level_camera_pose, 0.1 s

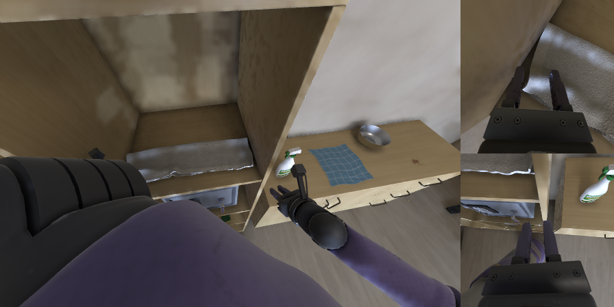R 143 448 174, -25 66 70, 94 0 34, 17. L -364 478 256, -46 63 63, 81 1 59, 36. Head 35 55. Camera 1749, 0 82 57, 100 0 0
R536612294475566570594500534017 L409619314454563563581501559036 E500500

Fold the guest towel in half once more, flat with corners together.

L408623315451564559581510557030
